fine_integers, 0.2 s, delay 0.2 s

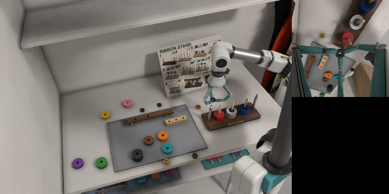R 488 -221 140, 1 0 -100, -93 37 -1, 22, tips 0 -18 166, 15 9 166, -15 9 167. Base. Camera -144 538 1133, 62 -36 -70, -55 -83 -7
48755,-22052,14035,-17637,25864,-159,2210,0,-1778,16621,1488,883,16633,-1487,878,16712,0,0,0

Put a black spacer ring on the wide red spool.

45362,-22667,13248,-17990,25780,-99,766,0,-1265,16410,824,474,16340,-783,436,16367,0,-1,0
